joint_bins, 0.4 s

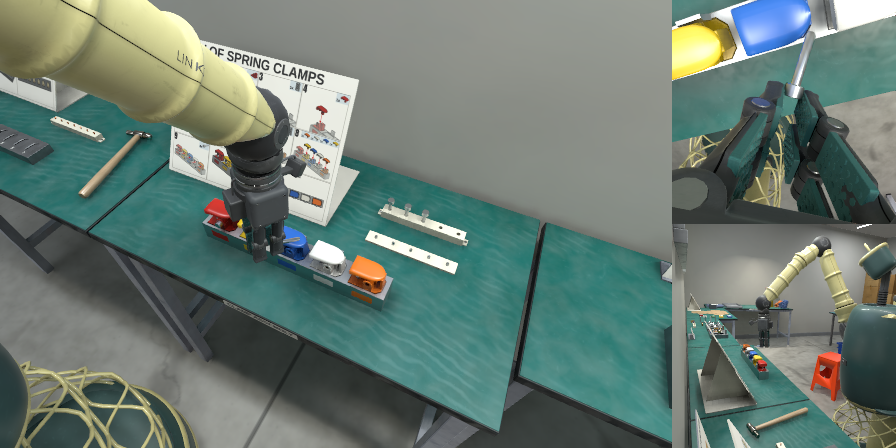R joints 161 14 7 123 -20 -45 34, 581 -237 131, -7 2 -100, -28 -96 0, 13. Torso joints 465. Base. Camera 377 -571 637, 48 42 -77, 67 -74 1

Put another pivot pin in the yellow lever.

140 113 131 183 75 224 100 17 128 128 128 128
